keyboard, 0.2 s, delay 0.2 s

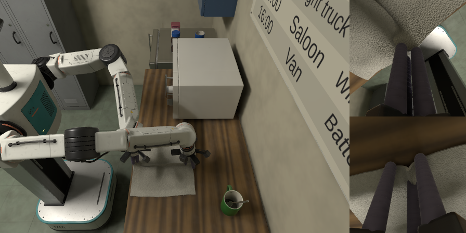R 83 965 536, 16 99 0, 50 -8 -86, 33. L -190 936 533, -7 100 0, -49 -4 -87, 9. Camera 1842, 0 75 66, 100 0 0

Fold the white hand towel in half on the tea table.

R> a2 f1 x10 L> x4
